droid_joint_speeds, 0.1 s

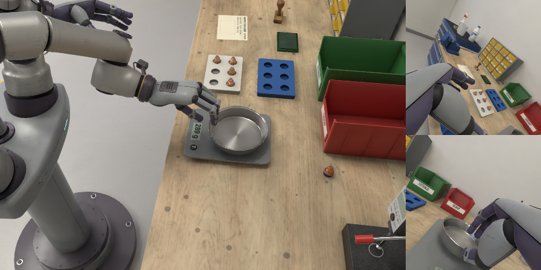R joints -33 33 107 63 -48 -55, 590 -55 989, 55 -2 -84, 83 -12 54, 29, tips 17 30 136, 25 75 138, 5 75 138, -14 78 134. L joints -63 3 133 98 -80 16, 351 113 1116, 88 -30 -38, -29 -95 9, 106, tips 17 12 136, 28 -115 137, 6 -116 138, -18 -116 134. Camera 614 -694 1674, -3 64 -77, 100 5 0

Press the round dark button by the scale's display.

[0.32, -0.35, -0.15, 1.08, 0.49, -1.20, 0.45, 0.000, -0.023, 0.007, 0.000, 0.036, 0.000, 0.000, 0.039, 0.000, -0.004, 0.050, 0.000, 0.00, 0.00, 0.00, 0.00, 0.00, 0.00, 0.00, 0.000, 0.000, 0.000, 0.000, 0.000, 0.000, 0.000, 0.000, 0.000, 0.000, 0.000, 0.000]
